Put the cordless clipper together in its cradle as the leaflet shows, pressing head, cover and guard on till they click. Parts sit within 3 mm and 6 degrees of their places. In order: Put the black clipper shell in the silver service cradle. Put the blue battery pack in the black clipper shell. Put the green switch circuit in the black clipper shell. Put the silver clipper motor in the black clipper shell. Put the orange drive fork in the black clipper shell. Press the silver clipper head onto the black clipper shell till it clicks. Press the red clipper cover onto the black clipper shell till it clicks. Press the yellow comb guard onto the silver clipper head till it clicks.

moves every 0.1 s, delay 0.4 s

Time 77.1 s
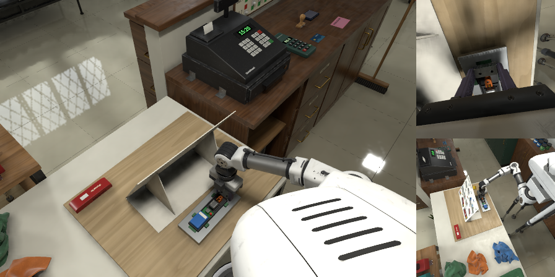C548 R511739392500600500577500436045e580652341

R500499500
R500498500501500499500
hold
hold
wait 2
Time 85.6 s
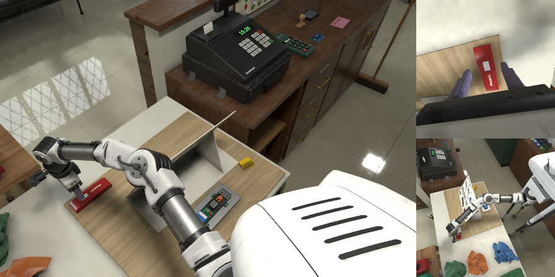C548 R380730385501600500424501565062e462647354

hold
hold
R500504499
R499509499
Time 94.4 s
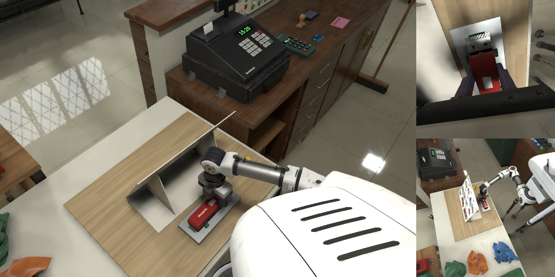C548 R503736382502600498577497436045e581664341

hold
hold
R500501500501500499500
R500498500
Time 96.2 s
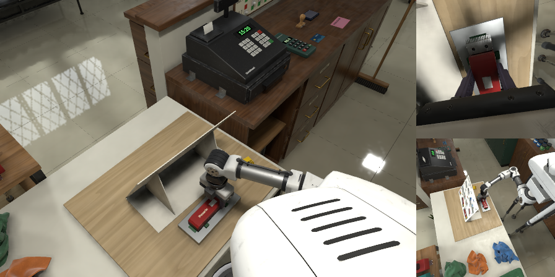C548 R503737383500600500577500436045e582666340

hold
hold
hold
hold
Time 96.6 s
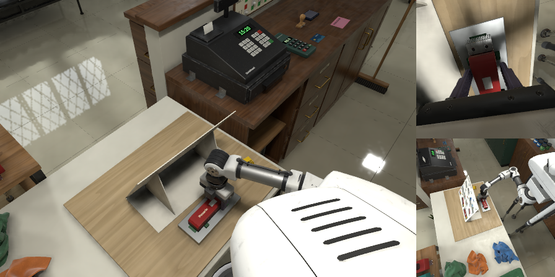C548 R503738383500600500577500436059e581666340

R500490499
R501481500500502500500
R505475507500511501500e502485498
R511475515500520501500
R517481522500527501500
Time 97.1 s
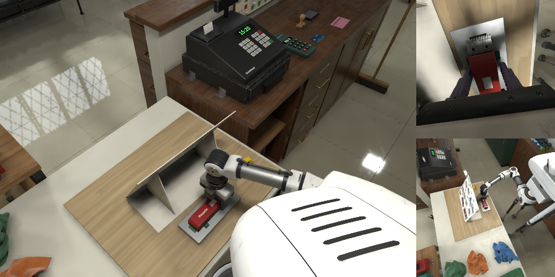C548 R503737383500600500577500436058e582666340

R520489527500531501510
R521494531500532501500
R522497533500532501500e499498502
R522501534501533501500
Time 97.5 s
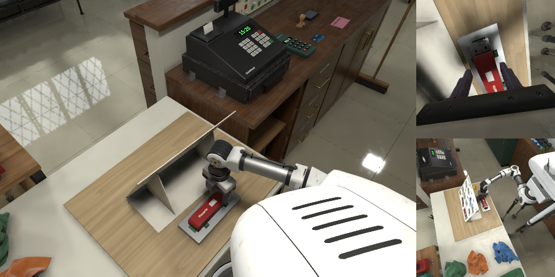C548 R506727387499600500562501421058e583661338

R521503534501533502500
R520507534500532502500
R520510533500532502500e493506508
R518511531500532502500e492505509
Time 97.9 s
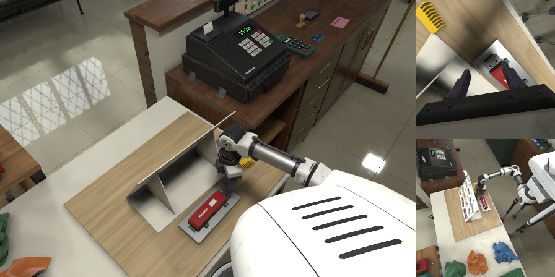C548 R515724401497600501518502402068e582661339

R517512530500532502500e491506510
R516515531499532502500
R515517531499531502500
R513517526500527501500
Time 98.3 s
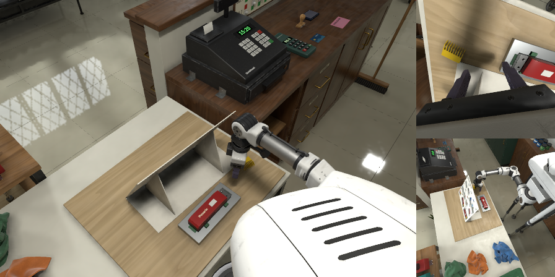C548 R522727414495600502475501403068e580663341

R511516520500522501500
R508513511500514501500
R503510504
R501505501
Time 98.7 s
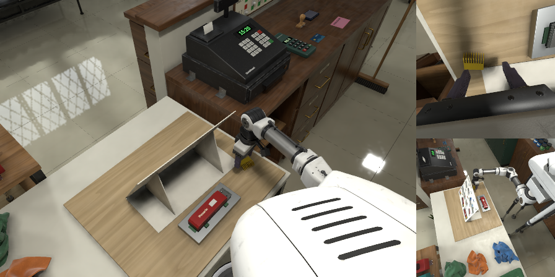C548 R529733427493600503433498426068e575668346

R500502500500500500500
R500500500
hold
R500500500
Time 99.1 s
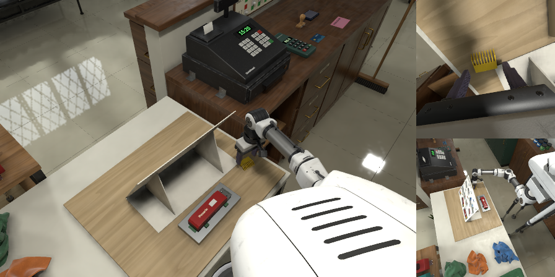C548 R533739433493600504418497443068e572671348

R500504499e500499500
R499508498
R499510498
R500511499
R501509500
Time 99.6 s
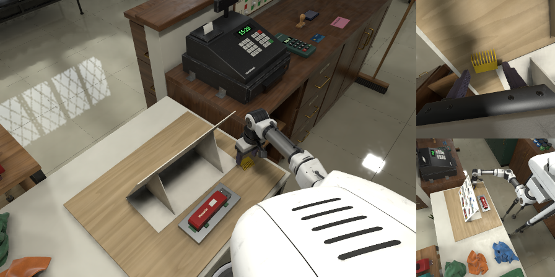C548 R533740433493600504418497443068e572672348

R501506501
hold
R500501500
R500500500500500499460
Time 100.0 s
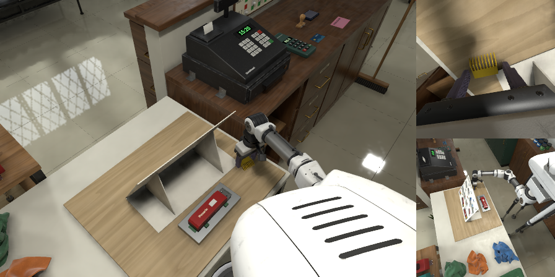C548 R532744432493600504418496443068e572674348

R500500500500500499460
R500500500500500500460
hold
R500500500500500500460
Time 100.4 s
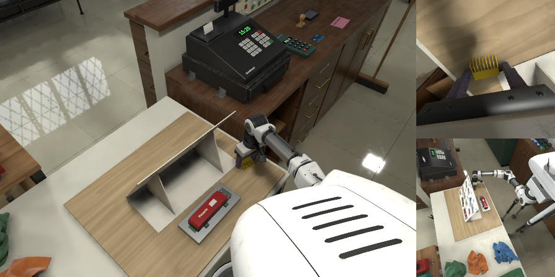C548 R533745433493600504418497443068e572674348

R500500500500500500490
R500500500500500500490
R500500500500500500490
hold
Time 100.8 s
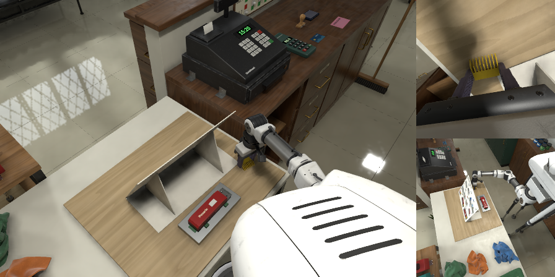C548 R533745433493600504418497443052e572674348

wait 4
R499493500
R499485500
R500476500e503486500
R500472500e503483500
R499476500
R499482501
R499491501
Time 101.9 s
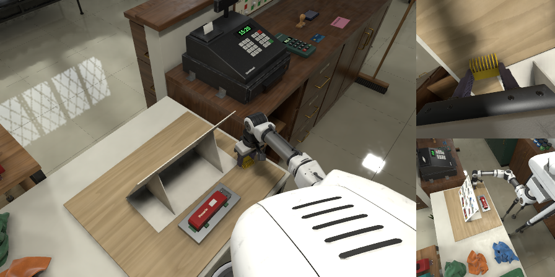C548 R532742433494600504418497443051e572673348

R500497500
hold
hold
R495497492500488499500
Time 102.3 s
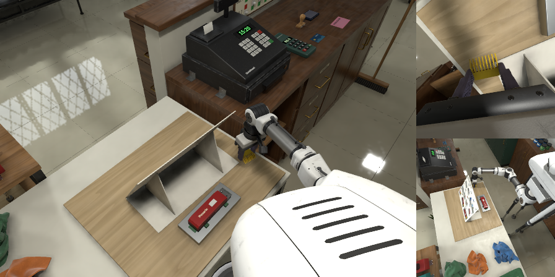C548 R532731433494600504418497443051e573667348

R490495483499477498500
R486495477499470498500e507493494
R484496475498467498500e505492496
R485497475498467498500e505496495
R487497475498467499500e506496494
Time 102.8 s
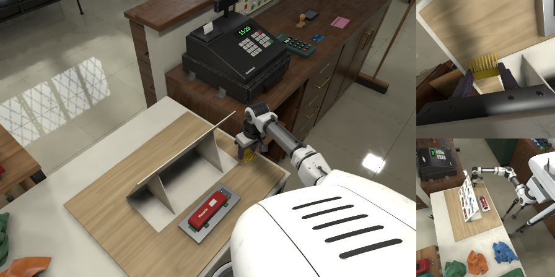C548 R531730430494600503426498433051e574666347

R488497475497466499500
R488496475497466499500
R486496476497467500500
R486496476497467500500e502495498
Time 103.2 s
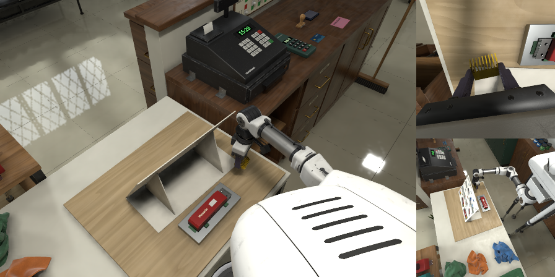C548 R525729421497600500459498409051e576664345

R485497475496467500500e501495499
R485499474496466501500e501497499
R485503474496466501500
R487506476496468501500
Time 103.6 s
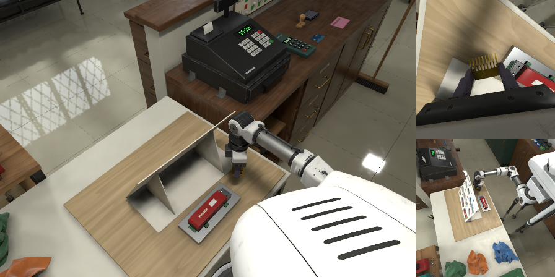C548 R519727409499600494515495401051e578662343

R491512482497476502500
R495517489497484501500
R498516495
R500512499500498500500e500502500
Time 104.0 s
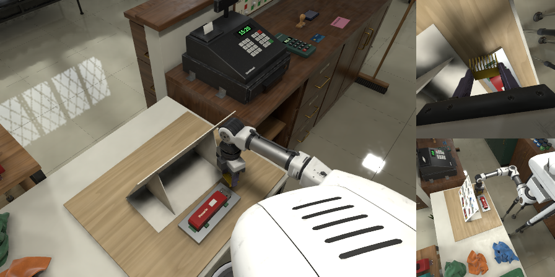C548 R514727399502599490556490418051e579662343

R500506500
hold
hold
hold
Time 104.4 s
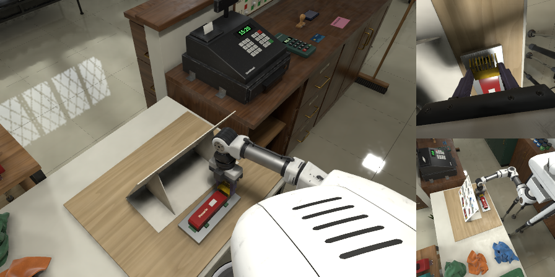C548 R511733393504599487576488436051e578666343

R500503500
R500505501
R501504500
R501502498501500501500
R501503498504500504500
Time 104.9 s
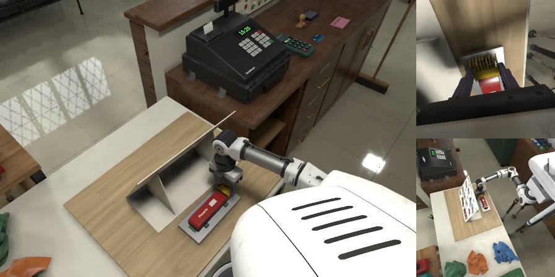C548 R511735393504599487576489436051e578666343

R500504500506500506500
R499505500504500505500
R499506500
R499506500
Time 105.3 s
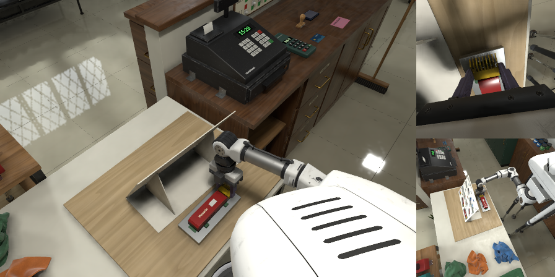C548 R512736393503599489576491436051e580667341

R499505500
hold
hold
R500500501501500499500
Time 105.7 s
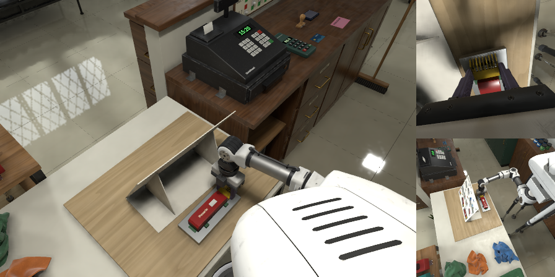C548 R511739393497600493577498436051e582670339

R500496501
hold
hold
R500498500501500500500
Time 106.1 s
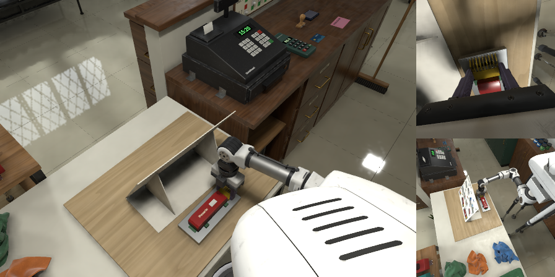C548 R511739393498600493577497436051e581670339

hold
hold
R500500500
R499501500
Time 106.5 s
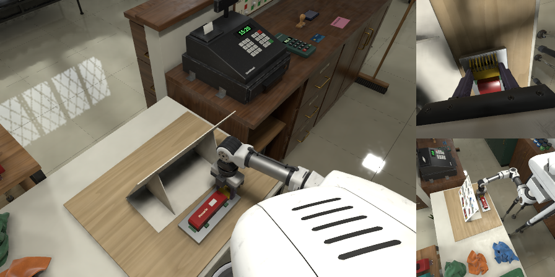C548 R511738393498600494577497436051e581669339

R499502500499500501500
R500502500498500501500
R500503501499500501500
R500502501500500501515
R500501501500501500512
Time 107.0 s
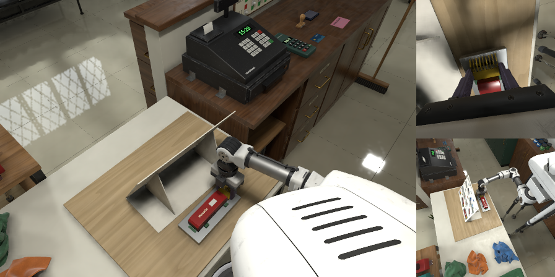C548 R511738393498600494577498436051e582669339

R500500501
hold
hold
hold
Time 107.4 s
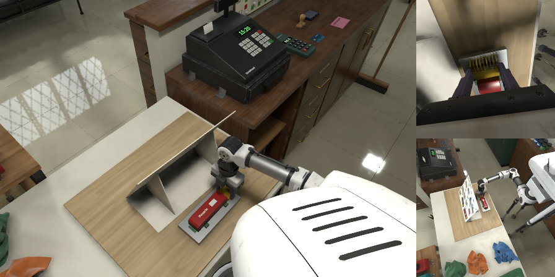C548 R511739393497600493577497436051e581670339

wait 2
R500490499
R501479499e503488498
R505470498502500500500e506480495
R509464495503499499500
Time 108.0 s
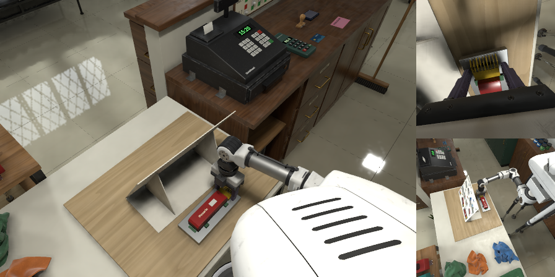C548 R511739393498600493576497435063e581670339

R515460490503499499500
R519458486503500499540
R517466484503500499540
R512476486502500499540e510485483
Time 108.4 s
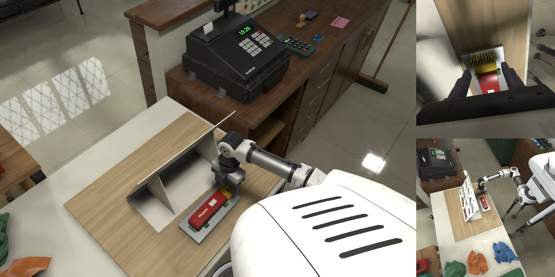C548 R512731393497600494576498435063e583665338

R506488492501500499540
R502496498500500499538
hold
R500500500
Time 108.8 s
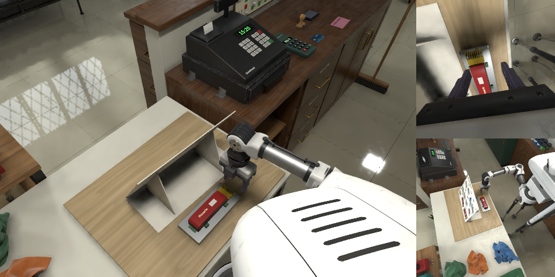C548 R519714388499600499577500436063e589657330

hold
hold
hold
hold
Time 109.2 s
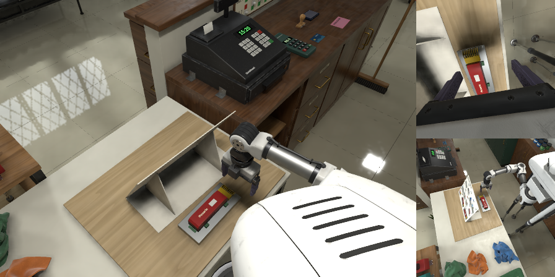C548 R521711386500600500577500436103e590654328

hold
hold
hold
hold
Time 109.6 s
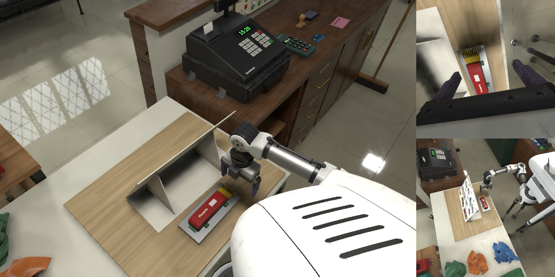C548 R521711386500600500577500436110e590654328

hold
hold
hold
hold
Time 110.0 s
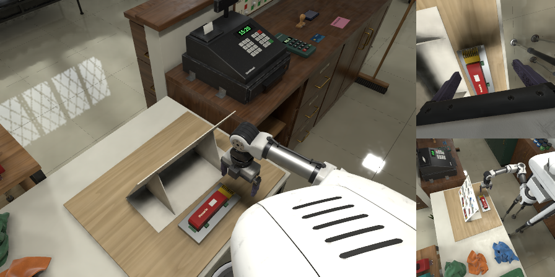C548 R521711386500600500577500436110e590654328

done
